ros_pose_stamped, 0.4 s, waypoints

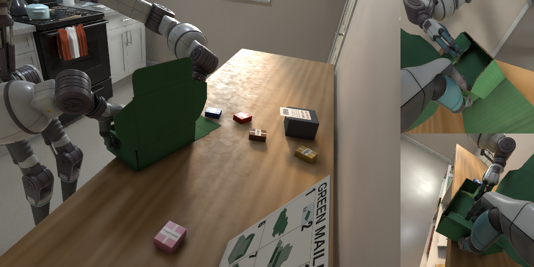R 607 -165 909, 3 8 -100, 35 93 8, 53, tips 22 28 153, 30 98 155, 6 104 154. L 720 43 888, 21 -11 -97, 35 94 -4, 0, tips 21 -47 152, 30 -63 155, 7 -64 152. Base. Camera 1086 -780 1416, -29 80 -52, 92 38 7
right_pose: {position: {x: 0.6071, y: -0.1653, z: 0.9089}, orientation: {x: 0.180, y: 0.983, z: 0.040, w: 0.007}}
right_gripper: {position: 0.0526}
right_thumb: {thumb_x: 0.0221, thumb_y: 0.0279, thumb_z: 0.1529}
right_index: {index_x: 0.0301, index_y: 0.0976, index_z: 0.1547}
right_middle: {middle_x: 0.0061, middle_y: 0.1043, middle_z: 0.1543}
left_pose: {position: {x: 0.7203, y: 0.0433, z: 0.8885}, orientation: {x: 0.173, y: 0.978, z: -0.039, w: 0.112}}
left_gripper: {position: 0.0000}
left_thumb: {thumb_x: 0.0206, thumb_y: -0.0472, thumb_z: 0.1524}
left_index: {index_x: 0.0301, index_y: -0.0634, index_z: 0.1549}
left_middle: {middle_x: 0.0070, middle_y: -0.0642, middle_z: 0.1522}
base: {forward: 0.0000, left: 0.0000, turn_left: 0.000}

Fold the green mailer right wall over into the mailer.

right_pose: {position: {x: 0.6063, y: -0.1694, z: 0.9025}, orientation: {x: 0.180, y: 0.983, z: 0.024, w: 0.004}}
right_gripper: {position: 0.0451}
right_thumb: {thumb_x: 0.0221, thumb_y: 0.0314, thumb_z: 0.1530}
right_index: {index_x: 0.0297, index_y: 0.0919, index_z: 0.1548}
right_middle: {middle_x: 0.0061, middle_y: 0.1027, middle_z: 0.1543}
left_pose: {position: {x: 0.7207, y: 0.0431, z: 0.8857}, orientation: {x: 0.174, y: 0.978, z: -0.038, w: 0.109}}
left_gripper: {position: 0.0002}
left_thumb: {thumb_x: 0.0241, thumb_y: -0.0781, thumb_z: 0.1385}
left_index: {index_x: 0.0280, index_y: -0.0406, index_z: 0.1437}
left_middle: {middle_x: 0.0071, middle_y: -0.0552, middle_z: 0.1479}
base: {forward: -0.0001, left: 0.0001, turn_left: 0.000}
